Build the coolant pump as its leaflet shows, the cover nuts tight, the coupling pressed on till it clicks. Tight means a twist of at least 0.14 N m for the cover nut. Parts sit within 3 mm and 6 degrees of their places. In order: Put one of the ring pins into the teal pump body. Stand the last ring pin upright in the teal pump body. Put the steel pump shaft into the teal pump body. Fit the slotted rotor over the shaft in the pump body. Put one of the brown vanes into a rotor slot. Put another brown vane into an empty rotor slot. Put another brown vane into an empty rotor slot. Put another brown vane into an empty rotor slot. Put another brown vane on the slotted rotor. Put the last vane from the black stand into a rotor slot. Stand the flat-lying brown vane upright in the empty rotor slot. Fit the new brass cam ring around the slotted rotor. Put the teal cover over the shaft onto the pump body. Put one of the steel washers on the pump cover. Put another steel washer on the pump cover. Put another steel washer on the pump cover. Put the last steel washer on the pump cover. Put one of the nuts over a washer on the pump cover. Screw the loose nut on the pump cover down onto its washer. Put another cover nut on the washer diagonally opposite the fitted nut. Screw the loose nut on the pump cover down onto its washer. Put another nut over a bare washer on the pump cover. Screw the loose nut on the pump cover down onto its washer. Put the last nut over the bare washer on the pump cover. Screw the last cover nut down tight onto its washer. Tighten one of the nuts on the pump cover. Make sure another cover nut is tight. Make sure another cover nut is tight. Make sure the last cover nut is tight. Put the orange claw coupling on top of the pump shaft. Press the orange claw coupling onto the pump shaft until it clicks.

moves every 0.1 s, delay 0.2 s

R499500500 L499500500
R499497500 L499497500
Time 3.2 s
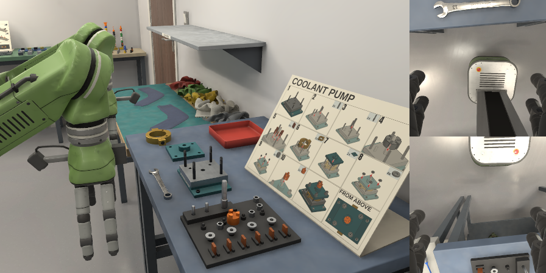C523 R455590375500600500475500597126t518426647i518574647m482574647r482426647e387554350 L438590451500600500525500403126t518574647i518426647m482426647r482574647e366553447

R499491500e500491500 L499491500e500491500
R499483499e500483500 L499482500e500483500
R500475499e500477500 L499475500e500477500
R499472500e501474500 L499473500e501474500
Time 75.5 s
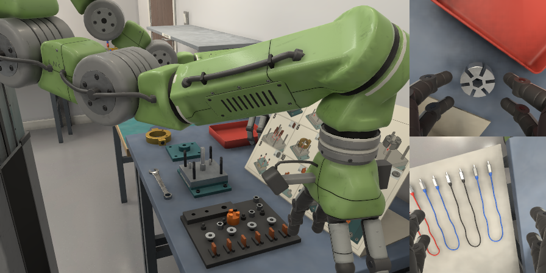C523 R537579336501600500486500599126t518426647i518574647m482574647r482426647e469530371 L547610511506600496561500579063t518539647i518460646m482461646r482539646e467543499

L499513500t500495500m500505500
L499513500t500495500i500505500m500505500r500495500
L498509500t500495500i500505500m500505500r500495500
L499505501t500495500m500505500r500495500
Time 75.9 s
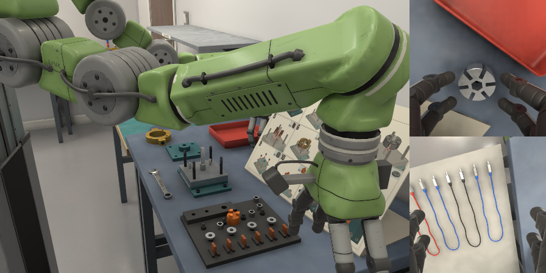C523 R537579336501600500486500599126t518426647i518574647m482574647r482426647e469530371 L547614511505600496560500580054t518534647i518465646m482465646r482535646e468543499

L499502501t500495500i500504500m500505500r500495500
Lt500495500i500505500m500505500r500495500
Lt500495500m500505500r500495500
Lt500499500i500504500m500505500r500495500
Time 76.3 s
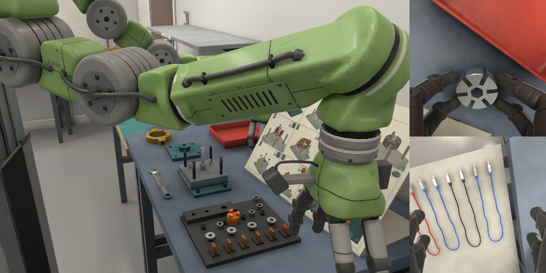C523 R537579336501600500486500599126t518426647i518574647m482574647r482426647e469530371 L547616511506600496560500580043t518528647i518470646m482471646r482529646e468543499

Li500499500m500499500r500496500
Lm500499500r500499500
Lt500486496i500517495m500517495r500484495
Lt500475491i500533487m500534486r500469487
L498497500t500476490i500533487r500469486
L498494500t500477491
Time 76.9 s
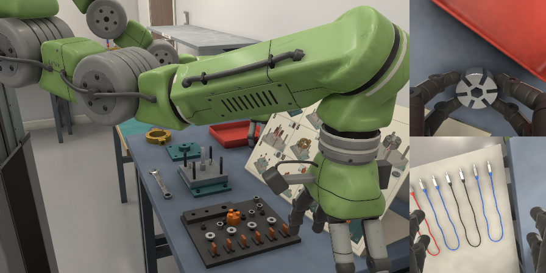C523 R537579336501600500486500599126t518426647i518574647m482574647r482426647e469530371 L547616511506600496560500580037t518525647i518472646m482474646r482524646e468543499

L499490500t499476490i500533487m500533486r500469486
L499489500t499473488i500538483m500537482r500465483
L498487500t499470486i500541480m500541479r500462480
L499486501i500542479m500542478r500460479
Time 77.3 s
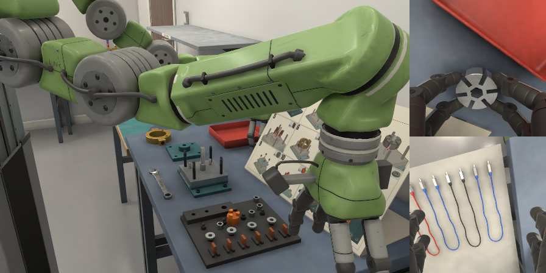C523 R537579336501600500486500599126t518426647i518574647m482574647r482426647e469530371 L547614511506600496560500580035t519524646i518473646m482475646r482522645e467543499

L499490501t499469486
hold
L499498500
hold
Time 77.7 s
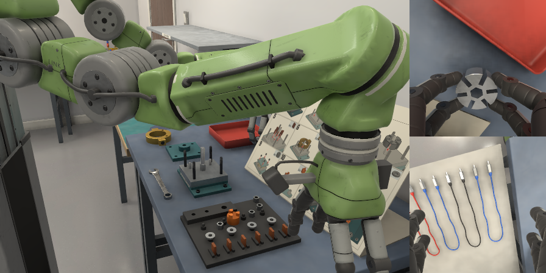C523 R537579336501600500486500599126t518426647i518574647m482574647r482426647e469530371 L547610511506600496560500580034t519524646i518473646m482475646r482522645e467543499

hold
hold
L498498501
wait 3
L490490496500507500500
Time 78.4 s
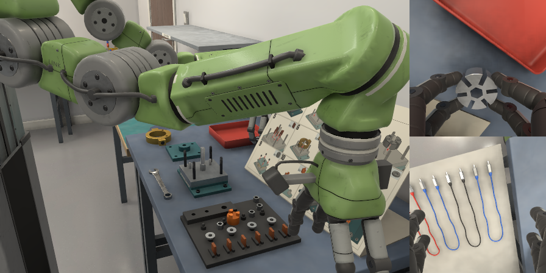C523 R537579336501600500486500599126t518426647i518574647m482574647r482426647e469530371 L547610511506600496560500580034t519523646i518473646m482475646r482522645e467543499

L479482490500514500500
L465480482500521500500
L455482477500525500500
L448482471500529501500
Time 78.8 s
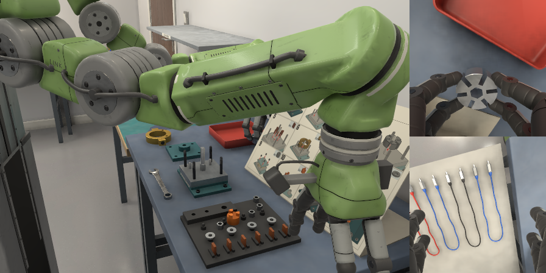C523 R538579337500600500486500599126t518426647i518574647m482574647r482426647e469530371 L540605507505600495573499568034t519523646i518473646m482475646r482522645e460547497

L447481468500531501500
L450481462500532502500
L454481458500532502500
L459480453500532502500
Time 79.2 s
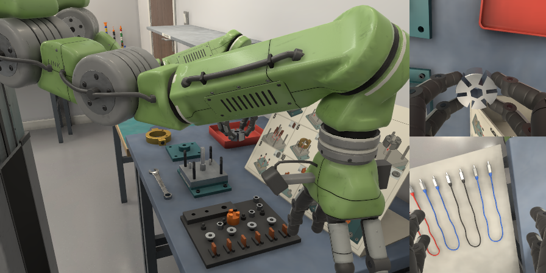C523 R537579336501600500486500599126t518426647i518574647m482574647r482426647e469530371 L519597494504600494595498532034t519523646i518473646m482475646r482522645e442552492

L463481450499531502500
L468482451499529502500
L473486455499526501500e486488494
L479495465499521501500e490491496
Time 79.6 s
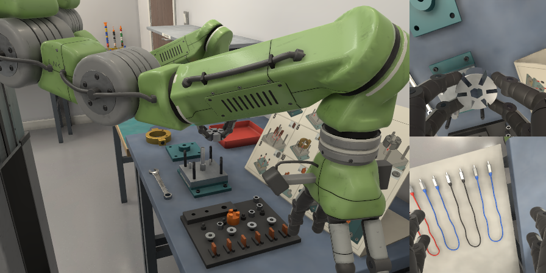C523 R537579336500600500486500599126t518426647i518574647m482574647r482426647e469530371 L504589474500600494599499489034t519523646i518473646m482476646r482522645e431550487

L485503477500515501500
L491505489499508501500
hold
hold
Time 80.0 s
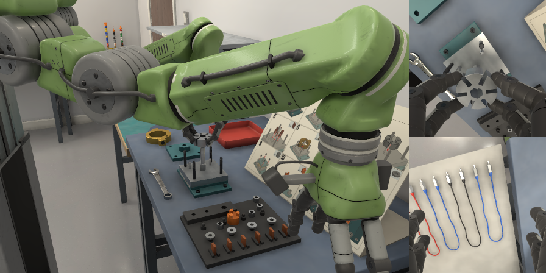C523 R537579336501600500486500599126t518426647i518574647m482574647r482426647e469530371 L498589463498600495594500467034t519523646i518473646m482476646r482522645e427548486

hold
L499501501
L499502500
L499503500
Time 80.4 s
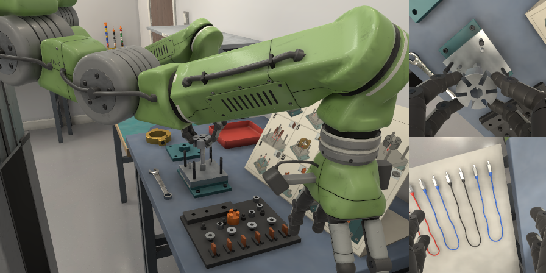C523 R537579336501600500486500599126t518426647i518574647m482574647r482426647e469530371 L498590463498600494594500467034t519523646i518473646m482476646r482522645e427549486

L499505501
L499508501
L499511501t499470486i501543479m501542478r501461479
L499514501i501543479m501542478r501461479
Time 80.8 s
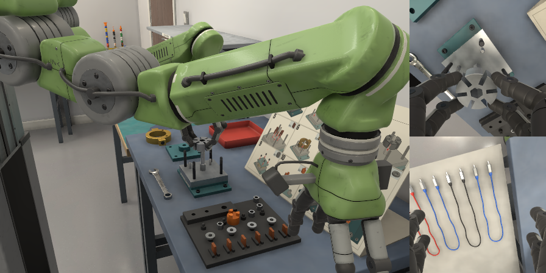C523 R537579336501600500486500599126t518426647i518574647m482574647r482426647e469530371 L498593463497600494594500467034t519523646i518473646m482476646r482522645e427550486

L499516501i501542479m501542478r501461479
L499515501i501542479m501542478r501461479
L499512501i501542479m501542478r501461479
L498509501i501542479m501542478r501461479
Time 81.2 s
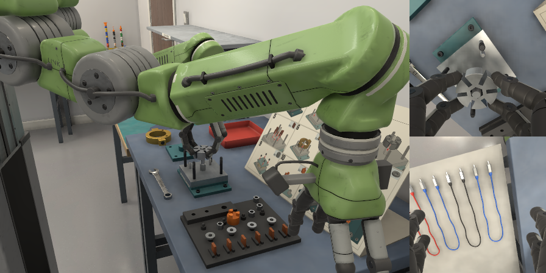C523 R537579336501600500486500599126t518426647i518574647m482574647r482426647e469530371 L498599463497600494594500467034t519523646i518473646m482476646r482522645e426552486

L499507501i501542479m501542478r501461479
L499505500i501542479m501542478r501461479
L499505501i502542479m501542478r502461479
Li502542479m502542478r502461479
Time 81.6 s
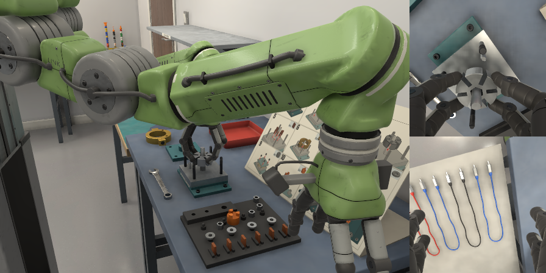C523 R537579336501600500486500599126t518426647i518574647m482574647r482426647e469530371 L498603463498600494594500467034t519523646i518473646m482476646r482522645e426554487

Li502542479m502542478r502461479
Li502542479m502542478r502461479
Li502542479m502542478r502461479
Re502503499 L499499500i502542479m502542478r502461479e501507499
L499503500i502542479m502542478r502461479e501508500
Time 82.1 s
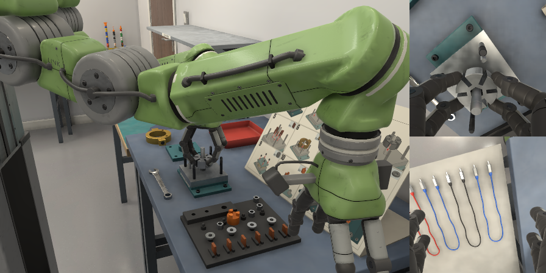C523 R537579336501600500486500599126t518426647i518574647m482574647r482426647e469530371 L498604463498600494594500467034t519523646i518473646m482476646r482522645e425554487

L499506501501500500500i502542479m502542478r502461479e500505500
L499507501t498470486i502542479m502542478r502461479
L498507501i502542479m502542478r502461479
L498504501i502542479m502542478r502461479
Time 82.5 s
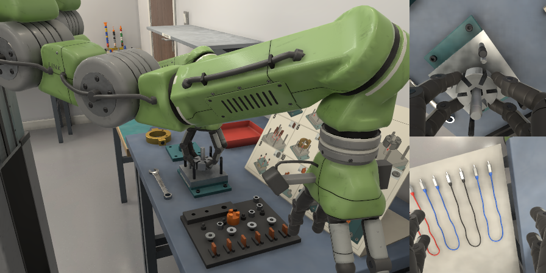C523 R537579336501600500486500599126t518426647i518574647m482574647r482426647e469531371 L498606463498600495594500467034t519523646i518473646m482476646r482522645e426556487

Li502542479m502542478r502461479
Li502542479m502542478r502461479
Li502542479m502542478r502461479
L499500500t499477490i502534486m502533485r502469486
Lt500492498i501512497m501512497r501489497
L499500501t500501500i500500501m500500501r500500501
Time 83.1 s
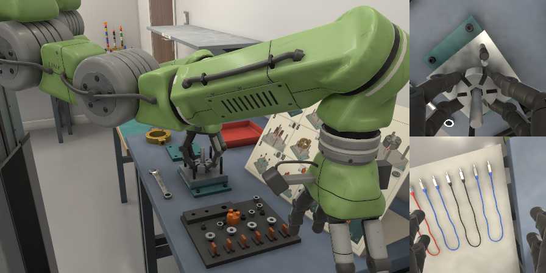C523 R537579336501600500486500599126t518426647i518574647m482574647r482426647e469531371 L498608463498600495594500467034t519523646i518473646m482476646r482522645e425556487

Lt500501500i500499500m500499500r500501500
Lt499502500i500499500m500499500r500501500
Lt500502499i500499499m500498499r500501499
Lt499505500i500495500m500495500r500507500
L499500501t499509500i500491500m500491500r500511500
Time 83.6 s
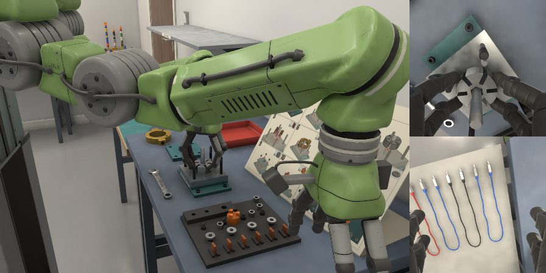C523 R537579336501600500486500599126t518426647i518574647m482574647r482426647e469531371 L498608463498600495594500467041t519527646i518470646m482473647r482525646e425556487

L499498501r500511500
L499488501t500504500i500497500m500496500r500506500
L499476502i500501500
L501467511
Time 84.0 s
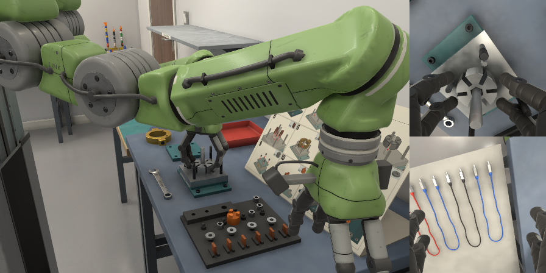C523 R537579336501600500486500599126t518426647i518574647m482574647r482426647e469531371 L498606463498600495594500467057t518535646i518463646m482465647r482535646e425556487

L504464523
L507470540501500500500
L510478554
L512483562502500500500
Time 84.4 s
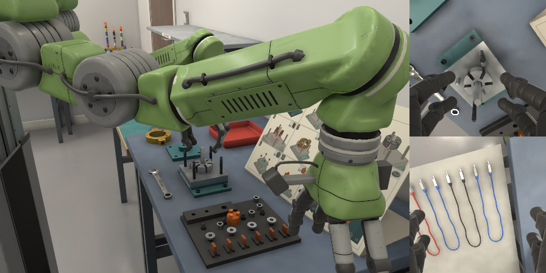C523 R537579336501600500486500599126t518426647i518574647m482574647r482426647e469531371 L500593472498600495594500467055t519535646i518464646m482465647r482535646e427551488

L512483563503500499500
L512483563
L512483562503500499500
L511483560
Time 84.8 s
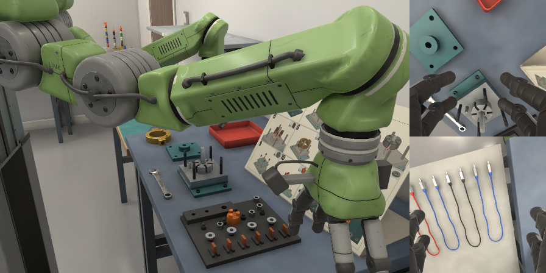C523 R537579336501600500486500599126t518426647i518574647m482574647r482426647e469531371 L505586497499600496594500467055t519535646i518464646m482465647r482535646e432546491

L510484556
Re501501500 L509488546502500500500e516484514
L506493535e512488511
Re501501500 L503497520502500499500e506494506
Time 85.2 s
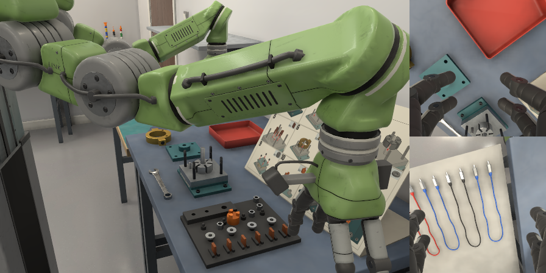C523 R537579336501600500486500599126t518426647i518574647m482574647r482426647e469531371 L510580520499600498594500467055t519535646i518464646m482465647r482535646e440539498

L500499507e503501502
Le502502500
hold
B500501500
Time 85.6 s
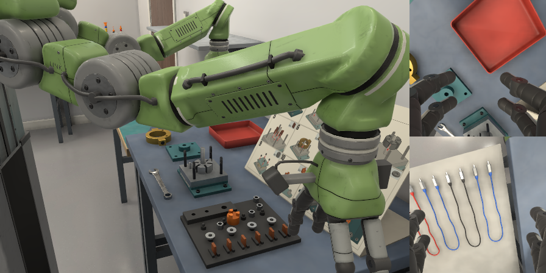C523 R537579337501600500486500599126t518426647i518574647m482574647r482426647e469532371 L511579525500600500594500467055t519535646i518464646m482465647r482535646e441538499

B495507500
B485518500
B475530500
B467539500
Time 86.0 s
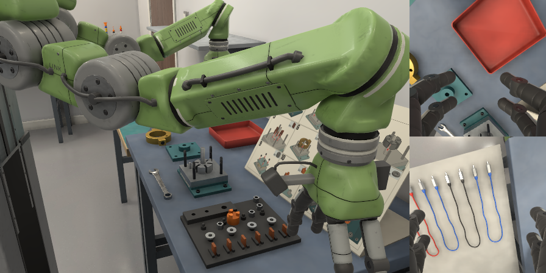C523 R536580338500600501486499599126t518426647i518574647m482574647r482426647e466532373 L510579526500600501594501467055t519535646i518464646m482465647r482535646e438538502

B464543500
B465542500
B471536500
B480524500
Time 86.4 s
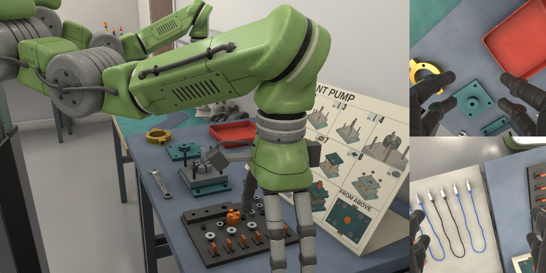C523 R517578355501600500486500599126t518426647i518574647m482574647r482426647e450532388 L491579543501600500594499467055t519535646i518464646m482465647r482535646e422538517

B491511500
hold
hold
hold
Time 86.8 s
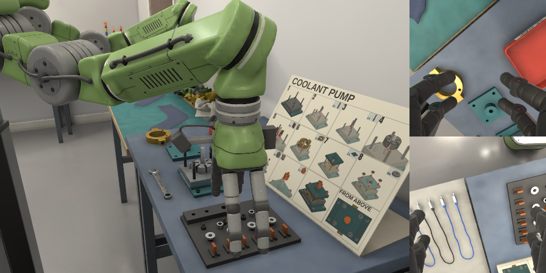C523 R512578360501600500486500599126t518426647i518574647m482574647r482426647e445532394 L485579548501600500594499467055t519535646i518464646m482465647r482535646e416538522

hold
hold
hold
hold
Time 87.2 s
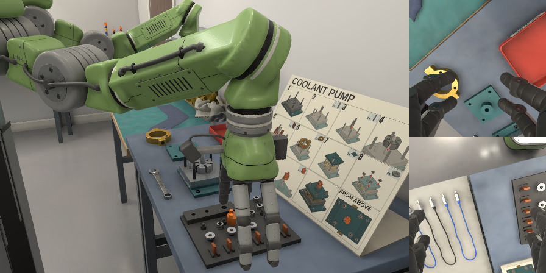C523 R513579359501600500486500599126t518426647i518574647m482574647r482426647e444532394 L486579547500600500594500467055t519535646i518464646m482465647r482535646e416538522

hold
hold
hold
R497503504500506500500t500505500i500495500m500495500r500505500
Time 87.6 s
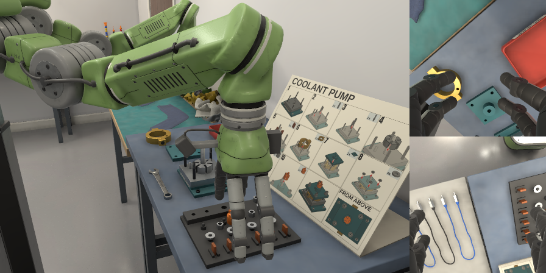C523 R512579360500600500486500599126t518426647i518574647m482574647r482426647e444532394 L486579548500600500594500467055t519535646i518464646m482465647r482535646e416538522

R494505510500512499500t500511500i500490500m500490500r500510500
R492509515500517499500t500512500i500489500m500489500r500511500
R493511517500520499500t500510500i500489500m500489500r500511500
R493514518500523499500t500507500i500489500m500489500r500511500
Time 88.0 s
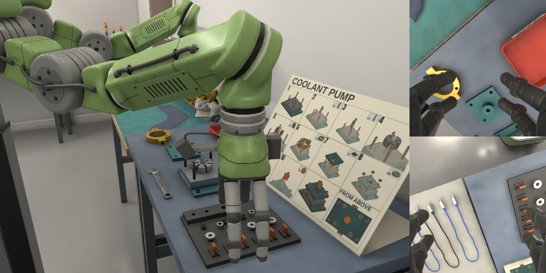C523 R511582362501600500501500600113t518436647i518565647m482565647r482435647e442535396 L486579548500600500594500467055t519535646i518464646m482465647r482535646e416538522

R493515519500525499500t500505500i500489500m500489500r500511500
R493518520500526499500t500505500i500489500m500489500r500511500
R493518519500527499500t500506500i500489500m500489500r500511500
R492518519499527499500t500507500i500489500m500489500r500511500
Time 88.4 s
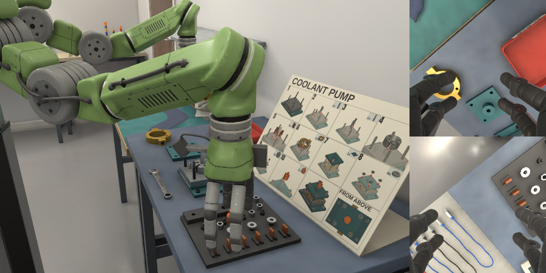C523 R509588370502600499535500593092t518444647i518552647m482552647r482448647e437542400 L486579548500600500594500467055t519535646i518464646m482465647r482535646e416538522

R492519518499527499500t500508500i500489500m500489500r500511500
R493520517499527498500t500508500i500489500m500489500r500511500
R494520515499526499500t500509500i500488500m500488500r500512500
R495520513500524499500t500509500i500488500m500488500r500512500
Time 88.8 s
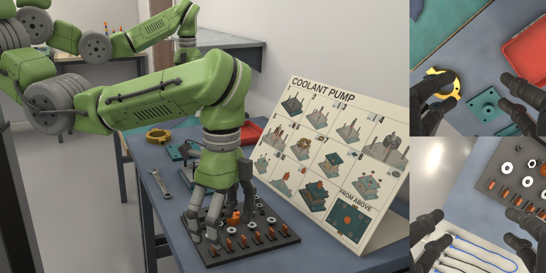C523 R506596378503600496569500573070t518453647i518539647m482539647r482461647e432548405 L486579548500600500594500467055t519535646i518464646m482465647r482535646e416538522

R496518510500521499500t500509500i500487500m500487500r500513500
R497516507499518499500t500512500i500487500m500487500r500513500
R498515505499516499500t500512500i500494500m500494500r500506500
R498513503500513499500t500513499i500494499m500494499r500506499
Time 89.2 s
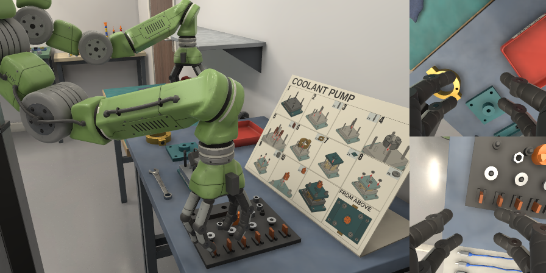C523 R505604382503600494588500548044t518465647i518525647m482525647r482475647e430552407 L486579548500600500594500467055t519535646i518464646m482465647r482535646e416538522

R498511501500509500500t500507499i500497499m500497499r500503499
R499506500500505500500t500508497i500485495m500485495r500515495
R499502500t500502500i500499500m500499500r500501500
Rt500503501
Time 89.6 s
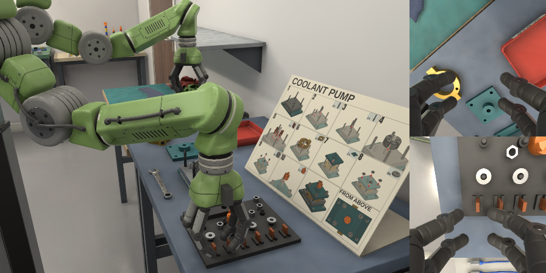C523 R504609383502600494594500535025t518477646i518518646m482518646r482482646e429554407 L486579548500600500594500467055t519535646i518464646m482465647r482535646e416538522

hold
Rt500505499i500493498m500493498r500507498
Rt500502500i500501500m500501500r500499500
hold
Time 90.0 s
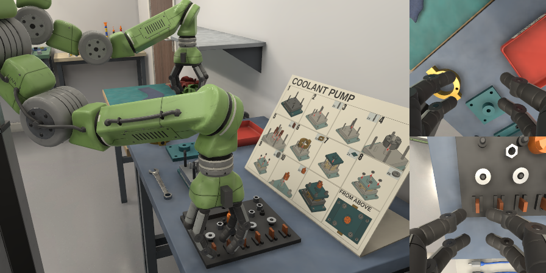C523 R505609383502600494594500535021t518480646i518517646m482517646r482483646e429554407 L486579548500600500594500467055t519535646i518464646m482465647r482535646e416538522

Rt500499501
Ri500503501m500503501r500497501
hold
hold
